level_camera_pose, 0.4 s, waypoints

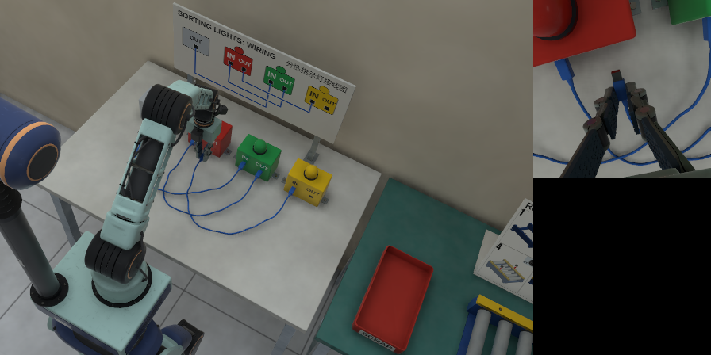R -28 1394 1028, 1 100 2, 89 0 -46, 14. Base. Camera 1468, 11 82 56, 99 -13 0
R493848507501600502589500454014 B500500500

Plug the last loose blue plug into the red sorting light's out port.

R495851512501600503589500454000
